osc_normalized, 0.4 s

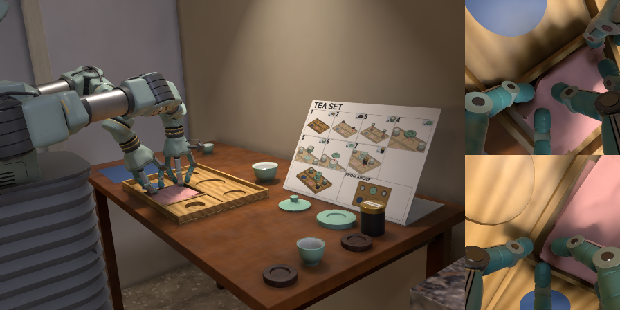R 552 126 39, 3 0 -100, -100 0 -3, 22, tips 0 -19 147, 17 10 146, -16 10 147. L 457 124 39, 38 0 -93, 93 0 38, 22, tips 0 19 147, 16 -9 146, -17 -10 147. Base. Camera -21 -1081 442, 53 81 -24, 83 -56 -7

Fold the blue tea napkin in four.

[0.012, 0.083, 0.130, 0.000, 0.000, 0.000, 0.68, 0.000, 0.000, 0.000, 0.000, 0.000, 0.000, 0.000, 0.000, 0.000, 0.018, 0.091, 0.138, 0.000, 0.000, 0.000, 0.69, 0.000, 0.000, 0.000, -0.008, -0.002, 0.004, 0.000, 0.000, 0.000, 0.000, 0.000, 0.000]
